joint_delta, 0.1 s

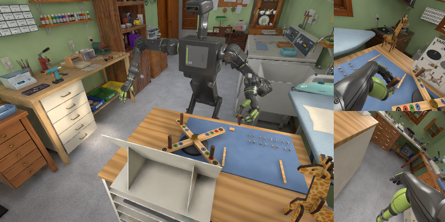R joints 63 91 -92 117 -134 34 -131, 395 -415 863, 0 0 -100, 100 0 0, 96, tips 15 -12 123, 21 106 124, 4 106 125, -13 107 122, -28 104 102. L joints -16 46 27 133 32 -73 98, 432 403 998, 65 -41 -64, -44 -89 13, 13, tips 15 -32 124, 24 -60 125, 6 -59 125, -10 -43 56, -22 -42 51. Torso joints 439. Base. Camera 1193 465 1503, -69 -46 -56, -54 84 -3

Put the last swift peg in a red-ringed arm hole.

Rt500500500 L494448483509478581486487t501490497i499505498m499505498r500500500l500500500 B500500500
